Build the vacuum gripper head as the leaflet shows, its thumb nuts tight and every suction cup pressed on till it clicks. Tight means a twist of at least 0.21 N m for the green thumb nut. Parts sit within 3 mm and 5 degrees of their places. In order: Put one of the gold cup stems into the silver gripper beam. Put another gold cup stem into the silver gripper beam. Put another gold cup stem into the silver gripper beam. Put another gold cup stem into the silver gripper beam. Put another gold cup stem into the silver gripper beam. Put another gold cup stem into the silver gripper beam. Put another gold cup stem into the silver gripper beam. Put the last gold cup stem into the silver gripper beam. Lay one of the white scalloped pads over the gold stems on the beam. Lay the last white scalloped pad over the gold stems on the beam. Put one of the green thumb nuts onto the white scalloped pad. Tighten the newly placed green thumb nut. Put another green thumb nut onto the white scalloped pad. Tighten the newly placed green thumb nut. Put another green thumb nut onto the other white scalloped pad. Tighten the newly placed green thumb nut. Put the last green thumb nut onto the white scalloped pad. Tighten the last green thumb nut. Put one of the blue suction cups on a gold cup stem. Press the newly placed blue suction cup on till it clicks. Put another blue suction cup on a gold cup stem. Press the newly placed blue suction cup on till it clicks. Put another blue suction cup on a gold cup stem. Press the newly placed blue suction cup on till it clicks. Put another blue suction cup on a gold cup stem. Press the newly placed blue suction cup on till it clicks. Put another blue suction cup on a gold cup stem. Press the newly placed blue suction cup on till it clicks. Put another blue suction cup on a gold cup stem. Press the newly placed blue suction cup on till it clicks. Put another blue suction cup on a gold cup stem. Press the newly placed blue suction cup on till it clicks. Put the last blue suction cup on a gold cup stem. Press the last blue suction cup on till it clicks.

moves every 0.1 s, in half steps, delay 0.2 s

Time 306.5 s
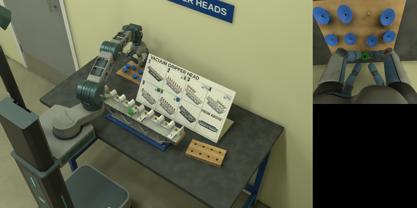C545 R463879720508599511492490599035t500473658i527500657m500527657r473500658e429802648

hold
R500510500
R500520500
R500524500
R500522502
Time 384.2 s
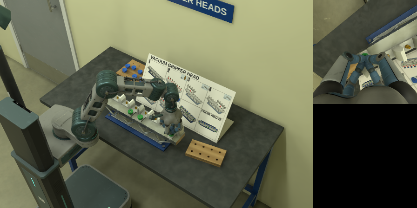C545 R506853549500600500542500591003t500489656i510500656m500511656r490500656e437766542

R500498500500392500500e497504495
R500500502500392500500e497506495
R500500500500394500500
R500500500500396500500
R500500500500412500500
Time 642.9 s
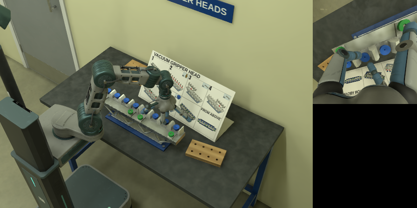C545 R499851568500600500526500597028t500476657i623500639m500523657r377500639e433761553

Rt500505500i500500499m500495500r500500499
Rt500504500r500500499
Rt500503501i501500499m500498501r499500499
Rt500504500m500496500
Rt500505500m500496500
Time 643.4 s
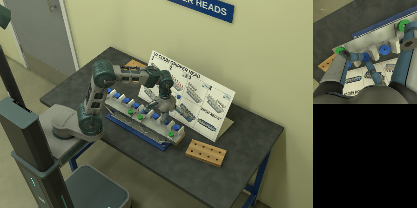C545 R499850568500600500526500597015t500482657i623500638m500517657r376500638e433761553

Rt500505500m500496500
Rt500505500m500496500
Rt500505500m500496500
Rt500505500m500496500
Rt500504500m500496500
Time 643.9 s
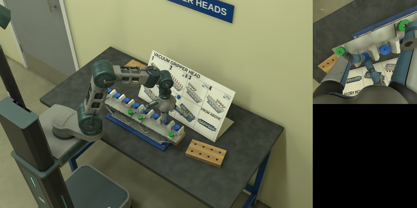C545 R499850568500600500526500597004t500489657i624500638m500512657r375500637e433761553

Rt500503498m500496498r501500501
Rt500511493i498500502m500483490r505500504
Rt500519487i496500504m500472480r507500506
Rt500523485i494500505m500467475r507500506
Ri493500505r507500505
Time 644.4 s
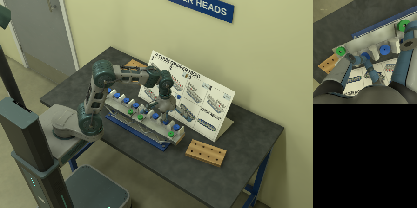C545 R499850568500600500526500597000t500494656i623500638m500508657r378500640e433761553

Ri493500505r507500505
R500502502i493500505r507500505
R500504502i493500505r507500505
R500506500i494500504r507500505
R500506500i493500504r507500504
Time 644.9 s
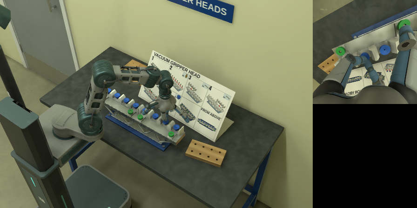C545 R499851568500600500526500597000t500495656i614500646m500507657r388500648e433761553

R498506500i494500504r507500504
R498508500i495500503r507500504
R500508500i496500503r507500504
R500510500i495500503
R500510500i495500503r503500501
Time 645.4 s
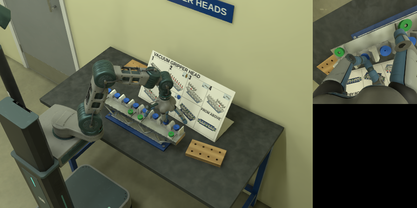C545 R499852568500600500526500597000t500495656i605500651m500507657r398500654e434761553

R500514498i494500503
R500518498r501500500
R500520498
hold
hold
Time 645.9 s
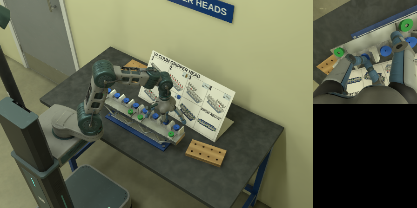C545 R499853568501600501525499597000t500495656i598500655m500507656r403500656e434761553

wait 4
R500510498
R500500498
R500488498
R500478500t500521486
R498472502t500514490i506500497m500477483r493500497
R500474502t500501497i518500490m500493494r485500492
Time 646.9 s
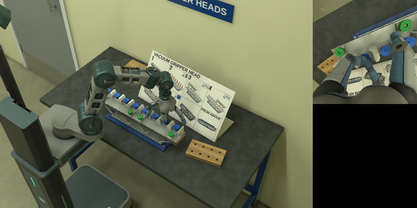C545 R499851568500600500526500597000t500495656i598500655m500507657r403500656e433761553

R500474500t500485501i521500487m500517501r478500486
R500476500t500490502i519500486m500508501r482500487
R500478500t500485501i511500491m500518502r487500490
R500480500t500476501i507500494m500523501r492500493
R500486500t500479500m500522500
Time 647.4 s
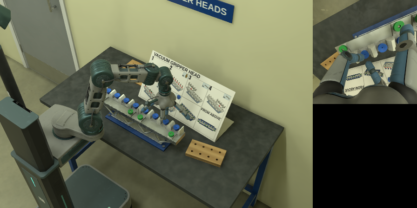C545 R499844568500600500526500597013t500484657i619500642m500516657r382500643e431760553

Rt500485500m500515500
hold
Rt500498500
hold
hold
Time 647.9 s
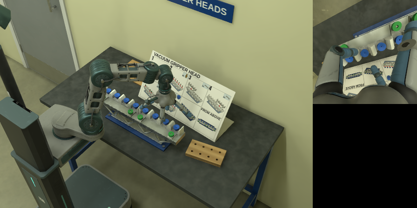C545 R499842568500600500526500597059t500461657i624500638m500539657r376500638e431760553

R498482498t500495500m500505500
R495464493t500494500m500506500
R492450488t500491500m500510500
R489446484t500495500m500505500
R487444473t500489500m500511500
R483446464t500495500m500506500
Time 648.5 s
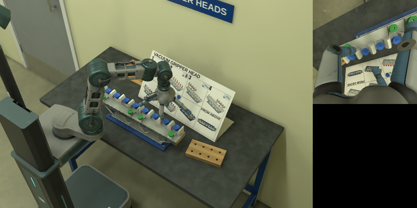C545 R498834566500600500525500597074t500453657i624500638m500546658r376500638e428759552

R479448459t500488500m500513500
R479452461t500496500m500505500
R484460468t500490500m500511500
R488470475m500507500
R494484487
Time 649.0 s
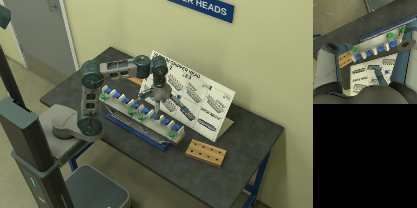C545 R493821557501600500525499597097t500442657i624500638m500558658r376500638e422758549

hold
hold
hold
hold
hold
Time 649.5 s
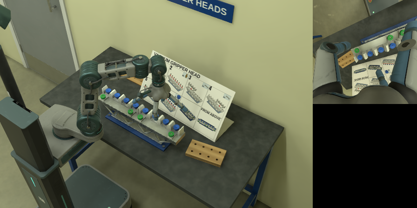C545 R492818555500600500526500597109t500436657i624500638m500564658r376500638e421757548

hold
hold
hold
hold
hold
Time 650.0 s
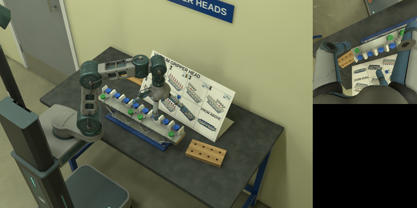C545 R492818555500600500526500597109t500436657i624500638m500564658r376500638e421757548

done
